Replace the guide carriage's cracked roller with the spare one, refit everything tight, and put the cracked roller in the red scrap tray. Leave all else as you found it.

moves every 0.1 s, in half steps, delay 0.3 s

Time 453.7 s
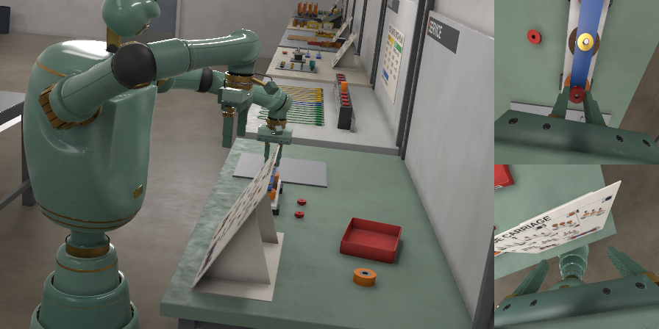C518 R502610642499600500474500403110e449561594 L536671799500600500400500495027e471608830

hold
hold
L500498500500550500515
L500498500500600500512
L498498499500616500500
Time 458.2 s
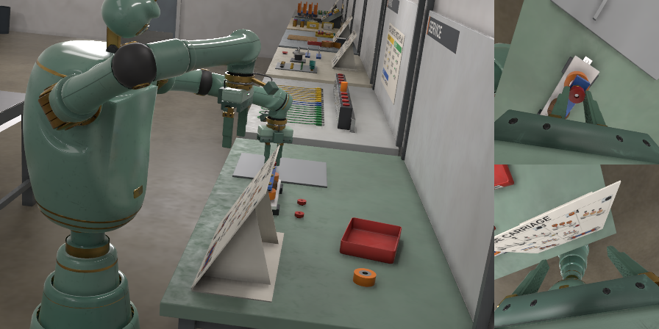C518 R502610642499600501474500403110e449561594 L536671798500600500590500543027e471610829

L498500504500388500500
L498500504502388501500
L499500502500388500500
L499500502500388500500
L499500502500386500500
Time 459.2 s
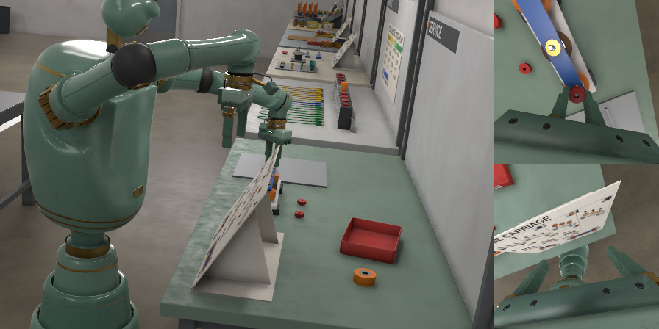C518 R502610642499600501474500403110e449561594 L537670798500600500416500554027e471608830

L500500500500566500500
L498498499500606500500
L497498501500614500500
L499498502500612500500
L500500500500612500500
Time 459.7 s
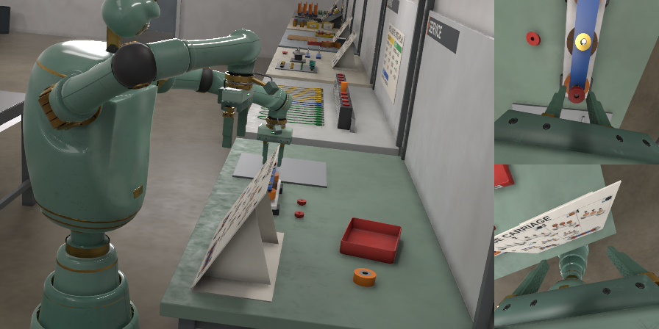C518 R502610642499600500474500403110e449561594 L537671798499600500408499540039e471608830

L501500498500612500500
L498500499500612500500
L498500499500612500500
L500498500500612500500
L500498500500612500500
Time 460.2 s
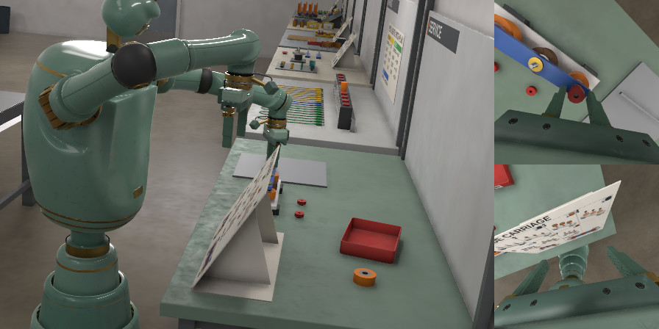C518 R502610642499600501474500403110e449561594 L537670798500600500491500600039e471609830

L498500499500612500500
L498500499500612500500
L499500502500612500500
L500498500500612500500
L500498500501612498500
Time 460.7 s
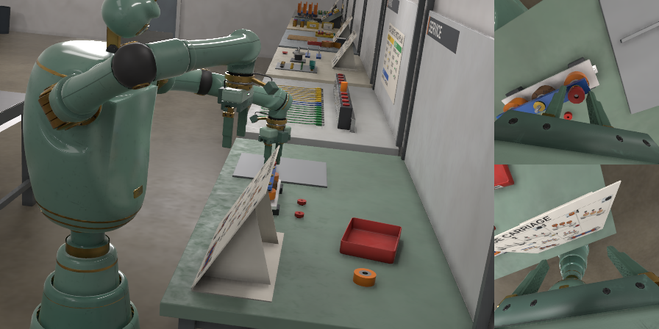C518 R502610642499600501474500403110e449561594 L536670798500600500582500557039e471611829

L500498500501612498500
L497498501500614500500
L497500501500612500500e500498500
L500500500500610500500
L500498500500612500500
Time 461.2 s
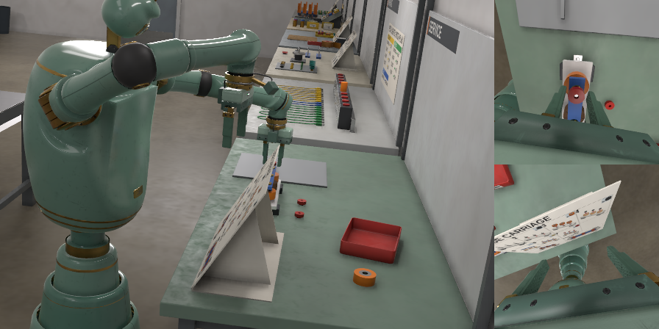C518 R502610642499600501474500403110e449561594 L536670798500600500589500455039e471612829

L498500499500612500500
L498500499500612500500
L498500499500612500500
L500498500500612500500
L500498500500604500500
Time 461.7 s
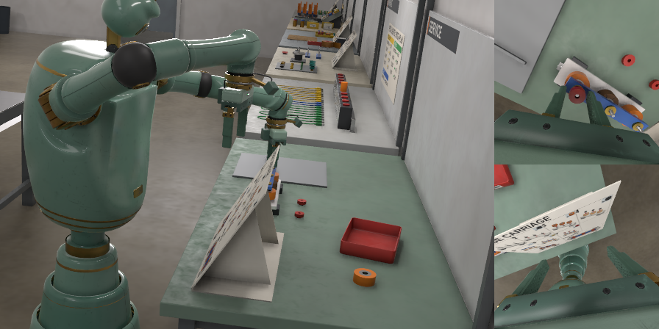C518 R502610642499600500474500403110e449561594 L536670799500600500504500400039e471613829

L500498500500566500500
hold
hold
hold
L500500500500450500480
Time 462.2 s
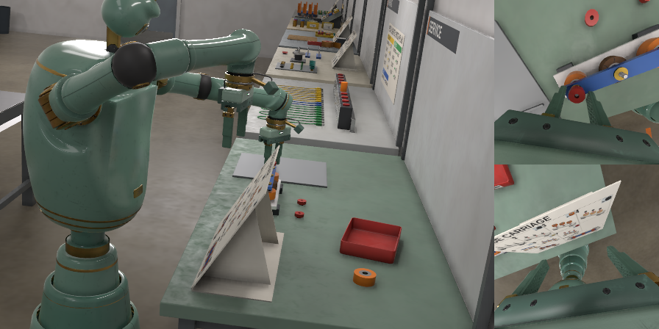C518 R502610642499600500474500403110e449561594 L536670799499600500430500429039e471615828

L499500502500402500500
L499498502500384500500
L499498502501384498500
L499498502501382498500
L499498502500382500500
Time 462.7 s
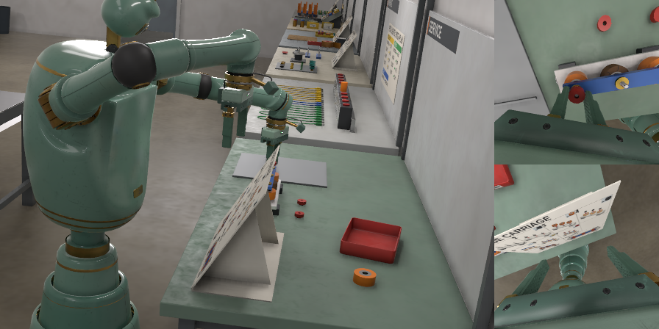C518 R502610642499600501474500403110e449561594 L536670799499600500469500405029e471613829

L499498502500382500500
L499498502500382500500
L499498502500382500500
L499498502500382500500
L499498502500384500500
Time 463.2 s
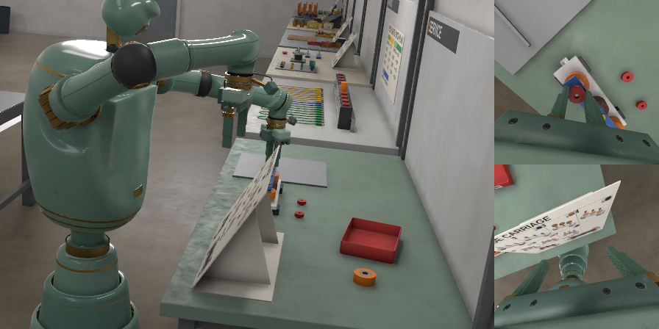C518 R502610642499600501474500403110e449561594 L536670798500600500572500430028e471612829

L499498502502384501500
L499498502502382501500
L499498502501382498500
L499498502500382500500
L499498502500382500500
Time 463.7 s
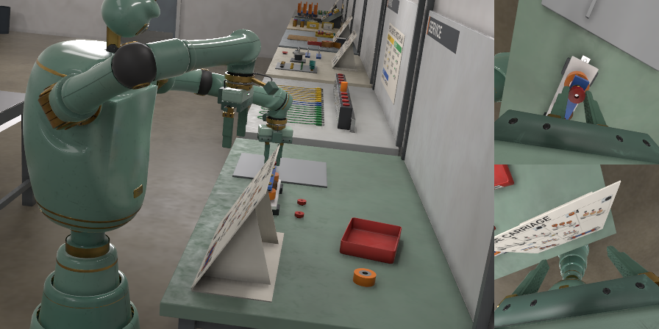C518 R502610642499600501474500403110e449561594 L536670798500600500594500534028e471610829

L499498502502382501500
L499498502500382500500
L499498502500382500500
L499498502500384500500
L499498502500384500500
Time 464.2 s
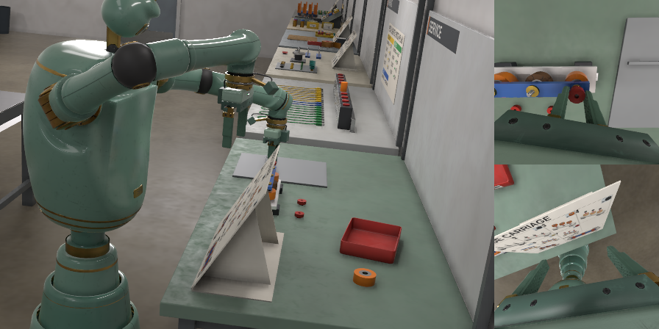C518 R502610642499600501474500403110e449561594 L536670798500600500511500599028e471609829

L499498502502382501500
L500498500502382501500
L500498500501382498500
L500498500501382498500
L500498500500398500514
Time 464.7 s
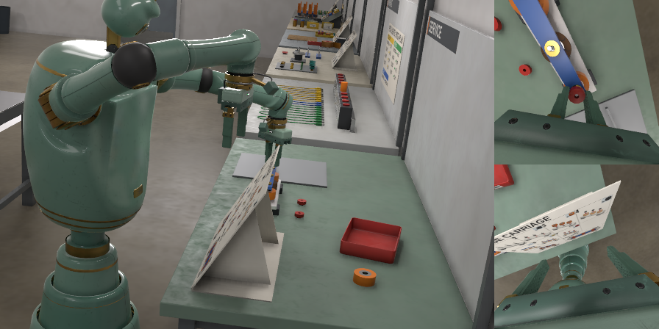C518 R502610642499600500474500403110e449561594 L537670798499600500416499554028e471608829

L500498500500478500511
L500500500500564500500
L498500499500604500500
L498498499500612500500
L498500499500610500500
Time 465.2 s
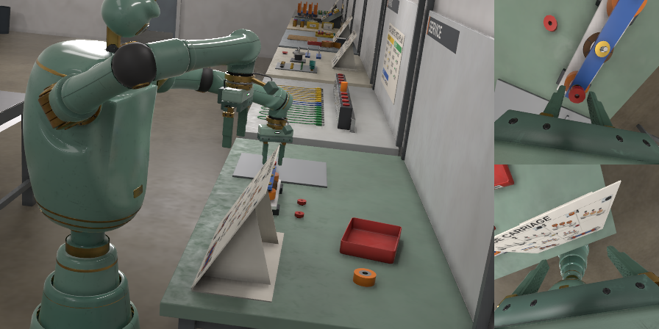C518 R502610642499600500474500403110e449561594 L537670799499600500400499495039e471608829

L500500500500610500500
L500500500500612500500
L500500500500610500500
L497500501500610500500
L497500501500608500500
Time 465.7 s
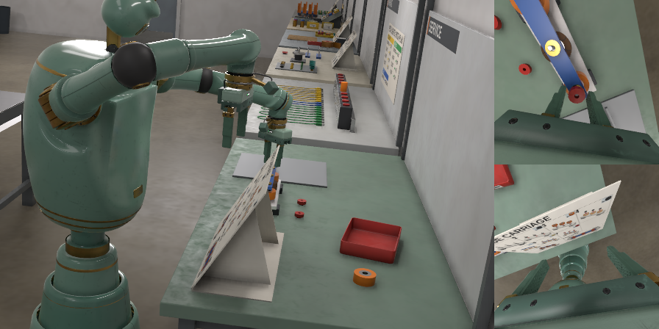C518 R502610642499600501474500403110e449561594 L537670798500600501446499584039e471609829

L499498502500610500500
L500498500500612500500
L498500499500610500500
L498500499500610500500
L498498499500610500500
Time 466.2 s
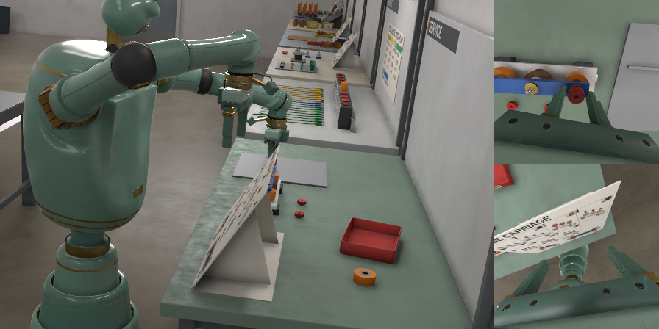C518 R502610642499600501474500403110e449561594 L536670798500600500546499589039e471610829

L500498500500610500500
L499500502500610500500
L499500502500612500500
L498498499500610500500e499496502
L499500497501610498500
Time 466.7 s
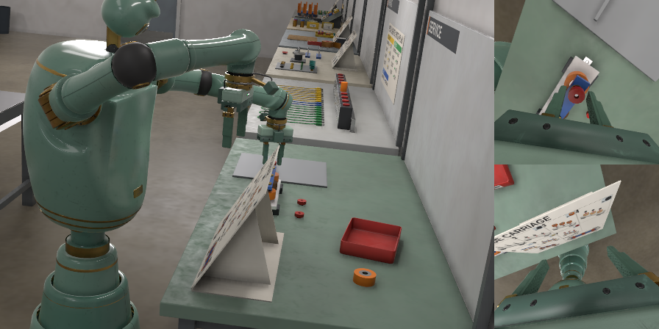C518 R502610642499600501474500403110e449561594 L536670798500600500600500505039e471611829

L500498500501610498500
L499498502500610500500
L500498500500610500500
L498500499500610500500
L498500499500610500500
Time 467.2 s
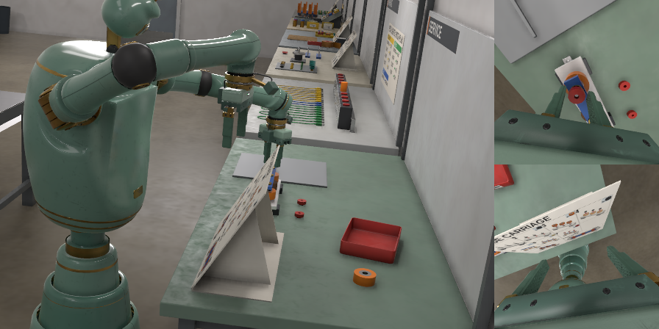C518 R502610642499600501474500403110e449561594 L536670798500600500553500415039e471612829

L500500500500594500480
L500500500500518500500
L500498500500434500500
L499498502500396500500
L499498502500388500500
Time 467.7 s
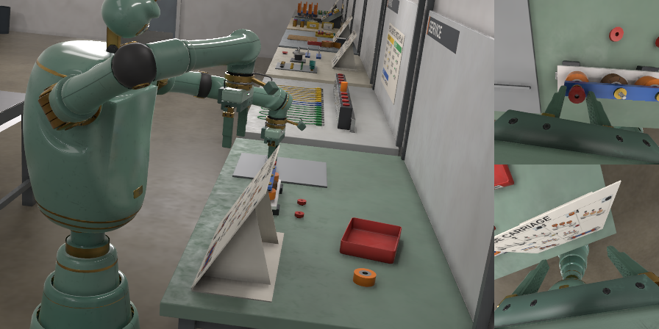C518 R502610642499600501474500403110e449561594 L536670799500600500466500406029e471613829

L499498502500388500500
L499498502500388500500
L499498502500390500500
L499498502500388500500
L499498502500388500500
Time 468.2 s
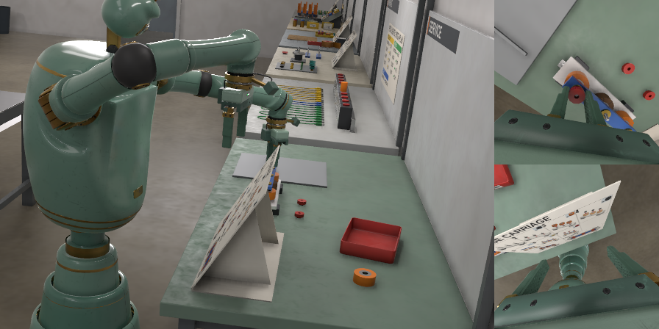C518 R502610642499600501474500403110e449561594 L536670798500600499558500419029e471612829

L499498502502390501500
L499496502502390501500
L499496502500390500500
L499496502500390500500
L499498502502390501500
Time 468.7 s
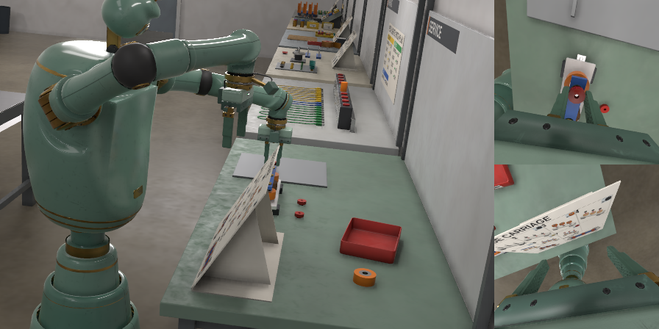C518 R502610642499600500474500403110e449561594 L536670798500600500600500510029e471610829

L499498502502388501500
L499498502500388500500
L497498501501390498500
L497498501500390500500
L497498501500388500500
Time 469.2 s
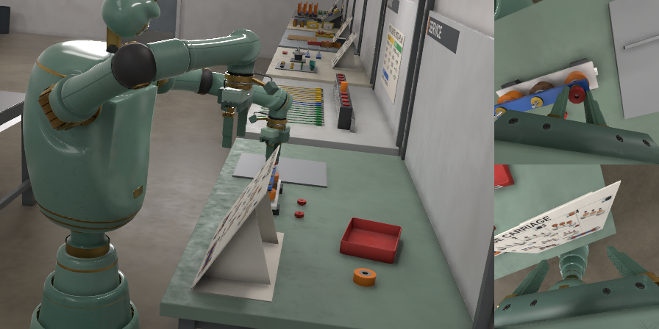C518 R502610642499600501474500403110e449561594 L536670798500600500541500591029e471609829

L497498501500390500500
L499498502500390500500
L499498502500390500500
L499498502500390500500
L499498502500388500500
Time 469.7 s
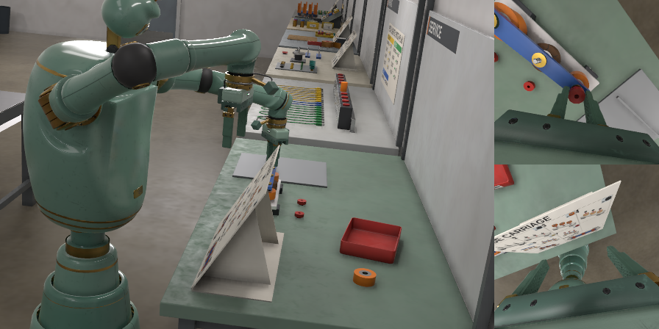C518 R502610642499600501474500403110e449561594 L537670798500600500441500581029e471608830

L497500501500390500500
L497498501502398501500
L500496500502436501500
L498494499
hold
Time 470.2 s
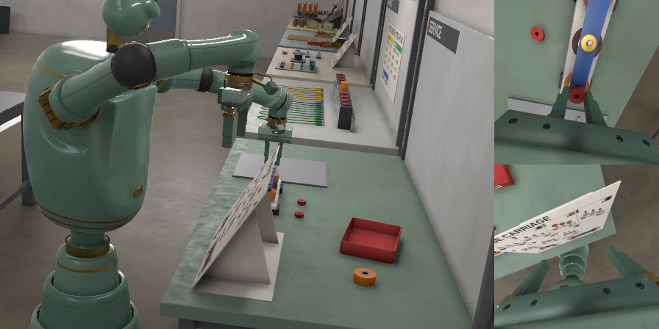C518 R502610642499600501474500403110e449561594 L536670799499600500400499490029e471607830

hold
L500498500
hold
L500496500
L498484499
L502468501
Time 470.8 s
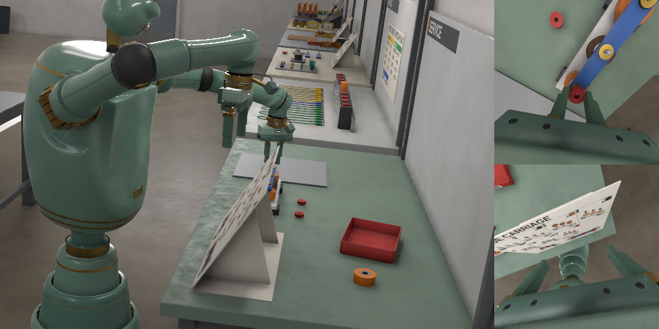C518 R502610642499600500474500403110e449561594 L536669799499600500404499472029e471607830

L520462498498510499500
L544470493500522500500
L568498488500536500500
L584526486500546500500
L583552490501550498500
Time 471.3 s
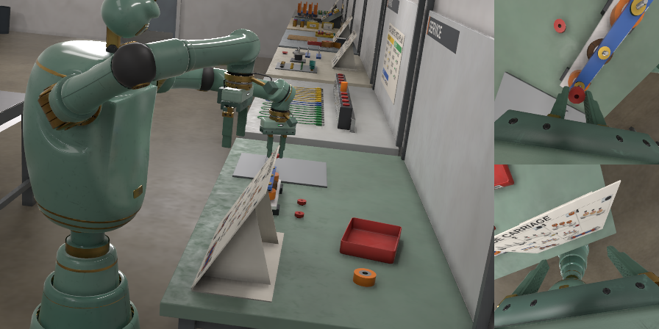C518 R501610642499600500474500403110e449561594 L541662798499600500402499480029e475608827

L573568492502552496500
L555584493502554496500
L539590495502552496500
L522584499502552496500
L511572500501550498500
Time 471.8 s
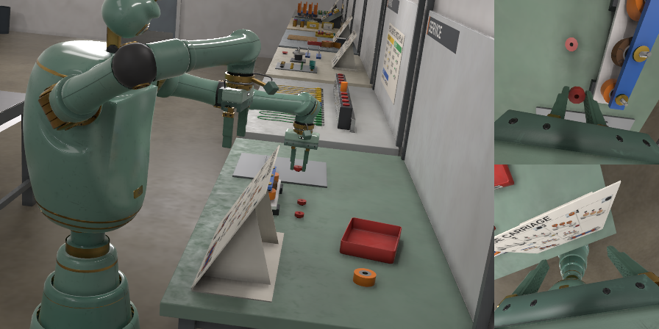C518 R502610642499600500474500403110e449561594 L561677795498600499404498526029e491619810

L504552500501542498500
L501530498501530498500
L498512499
L497502501500504500500
hold
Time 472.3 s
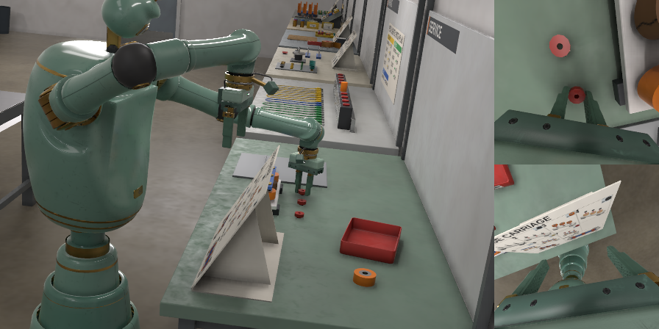C518 R502610642499600500474500403110e449561594 L565694795499600500422499562029e493626802

hold
L500500500500500500515
hold
hold
hold
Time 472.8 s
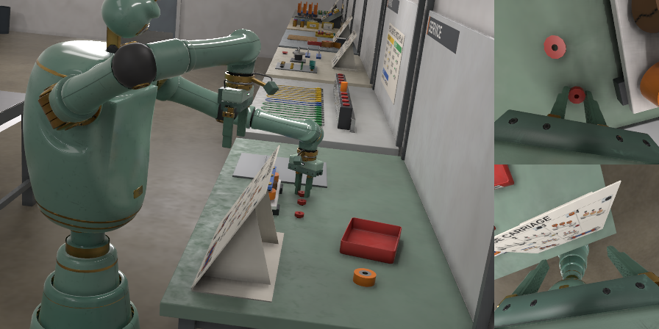C518 R502610642499600500474500403110e449561594 L565694795499600500423499564044e493627802

L498496499
L498480499
L497458501500504500494
L491428501500518500500
L481404503500536500500
L460398507500560500500
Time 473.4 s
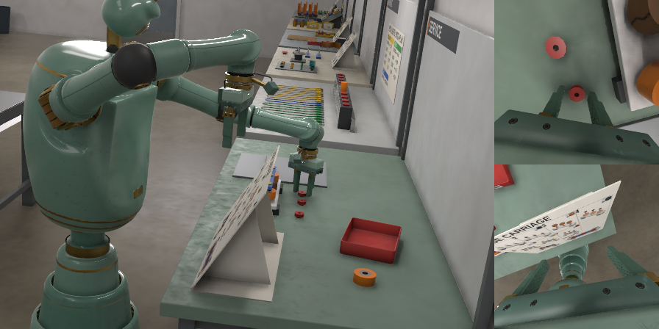C518 R502610642499600501474500403110e449561594 L564690795499600500424499565038e493625804

L438404508500578500500
L413424511499586502500
L399456512498582504500
L406492512498568504500
L428524511498550504500
